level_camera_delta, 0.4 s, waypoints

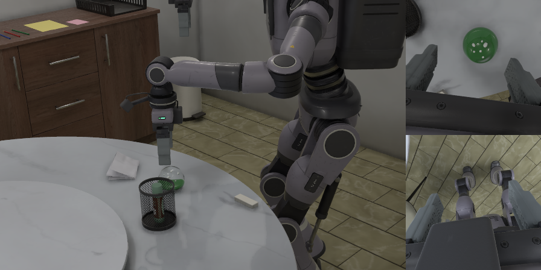R -70 454 1825, 0 100 0, 3 0 100, 94. L -115 649 1358, 0 100 -3, 0 3 100, 94. Camera 762, -1 41 91, 100 4 0

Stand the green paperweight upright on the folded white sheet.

R500500500 L507549512504500500500
